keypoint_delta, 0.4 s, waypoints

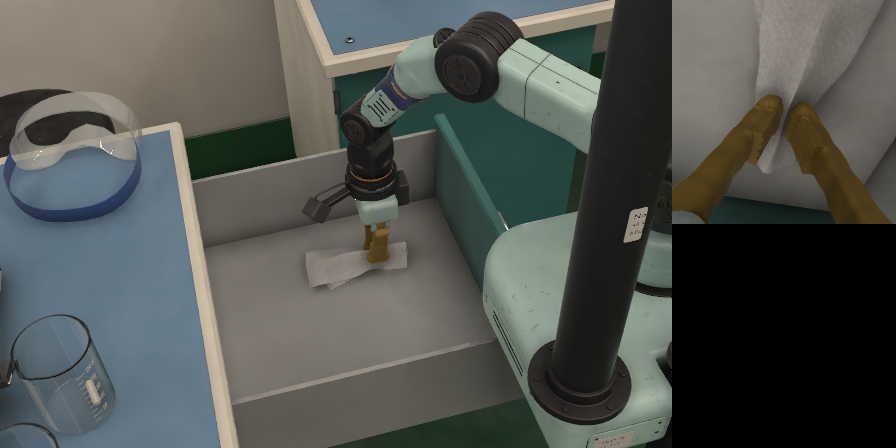R -8 864 810, 0 100 0, -20 0 98, 5. Camera 889, -5 71 70, 100 7 0

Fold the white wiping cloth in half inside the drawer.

R499490499500500504501500495
